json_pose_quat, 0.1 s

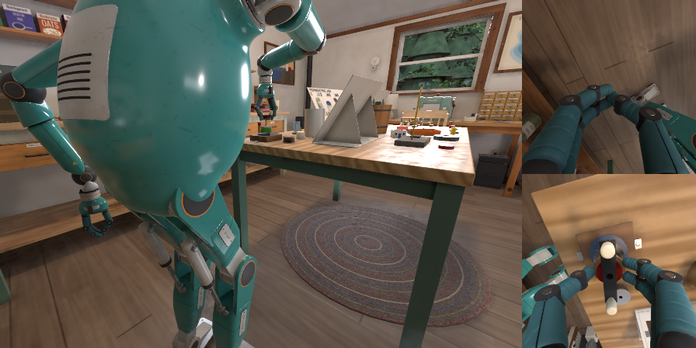R 532 38 892, 1 0 -100, 93 -37 1, 38, tips 0 -28 145, 12 27 146, -12 26 146. L -79 449 479, 1 0 -100, 81 -59 1, 0, tips 0 4 145, 12 -3 146, -12 -3 146. Base. Camera -418 -471 936, 83 47 -29, 49 -87 -2
{"right": {"position": [0.532, 0.038, 0.892], "rotation": [0.004, 0.826, 0.563, 0.004], "gripper": 0.038, "thumb": [0.000, -0.028, 0.145], "index": [0.012, 0.027, 0.146], "middle": [-0.012, 0.026, 0.146]}, "left": {"position": [-0.079, 0.449, 0.479], "rotation": [0.003, 0.892, 0.452, 0.005], "gripper": 0.000, "thumb": [0.000, 0.004, 0.145], "index": [0.012, -0.003, 0.146], "middle": [-0.012, -0.003, 0.146]}, "base": [0.000, 0.000, 0.000]}

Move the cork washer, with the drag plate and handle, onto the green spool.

{"right": {"position": [0.532, 0.038, 0.884], "gripper": 0.023, "thumb": [0.000, -0.021, 0.143], "index": [0.012, 0.021, 0.145], "middle": [-0.012, 0.021, 0.145]}, "left": {"thumb": [0.000, -0.002, 0.142], "index": [0.012, 0.003, 0.144], "middle": [-0.012, 0.003, 0.144]}}
